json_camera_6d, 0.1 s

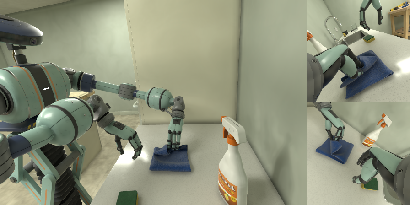R -94 189 639, 10 94 32, 96 0 -28, 45, tips 15 17 124, 21 76 125, 4 76 125, -12 77 121. L 77 204 771, -11 99 9, 17 -7 98, 0, tips 15 -31 124, 21 -47 124, 3 -45 125, -13 -47 122. Camera 1401, -12 -94 -31
{"right": {"position": [-0.094, 0.189, 0.639], "rotation": [0.266, -0.338, 0.903, 0.959, -0.003, -0.283], "gripper": 0.045, "thumb": [0.015, 0.017, 0.124], "index": [0.021, 0.076, 0.125], "middle": [0.004, 0.076, 0.125], "ring": [-0.012, 0.077, 0.121]}, "left": {"position": [0.077, 0.204, 0.771], "rotation": [-0.979, -0.127, 0.157, 0.167, -0.072, 0.983], "gripper": 0.000, "thumb": [0.015, -0.031, 0.124], "index": [0.021, -0.047, 0.124], "middle": [0.003, -0.045, 0.125], "ring": [-0.013, -0.047, 0.122]}}

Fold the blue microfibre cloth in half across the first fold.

{"right": {"position": [-0.094, 0.188, 0.639], "rotation": [0.266, -0.337, 0.903, 0.959, -0.003, -0.283], "gripper": 0.045, "thumb": [0.015, 0.017, 0.124], "index": [0.021, 0.076, 0.125], "middle": [0.004, 0.077, 0.125], "ring": [-0.012, 0.077, 0.121]}, "left": {"position": [0.078, 0.208, 0.773], "rotation": [-0.980, -0.126, 0.157, 0.167, -0.074, 0.983], "gripper": 0.000, "thumb": [0.019, -0.064, 0.110], "index": [0.019, -0.028, 0.115], "middle": [0.005, -0.038, 0.120], "ring": [-0.013, -0.047, 0.122]}}
